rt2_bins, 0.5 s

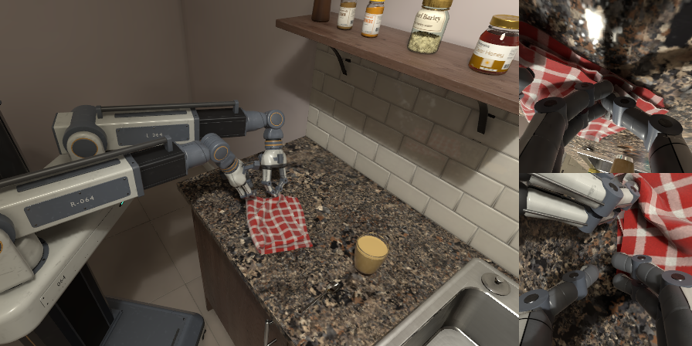R 479 308 50, 33 38 -86, 28 -91 -30, 12, tips 0 -15 146, 12 14 147, -12 14 147. L 562 324 33, 16 -50 -85, 74 63 -23, 0, tips 0 4 145, 12 -1 146, -12 -6 147. Camera 646 -485 744, -14 78 -61, 98 19 2

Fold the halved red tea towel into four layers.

0 130 133 109 127 128 127 230 128 128 128 128 128 128 128 128 128 128 128 128 128 128 128 255 128 128 128 128 128 128 128 128 128
